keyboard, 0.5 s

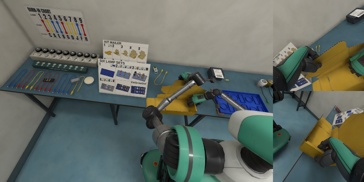R 510 906 500, -1 100 0, -100 -1 4, 16, tips 16 34 123, 21 65 125, 4 65 124, -13 65 121, -28 64 109. L 384 696 564, 0 100 5, -7 5 -100, 0, tips 15 -44 123, 21 -56 125, 4 -57 122, -13 -57 121, -27 -56 109. Base. Camera 1746, 4 82 58, 100 -5 0

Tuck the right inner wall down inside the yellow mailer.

R> d3 r4 w1 x16 thumb 1 8 -5 index 0 -5 -2 middle 1 -3 -1 little 0 -2 0
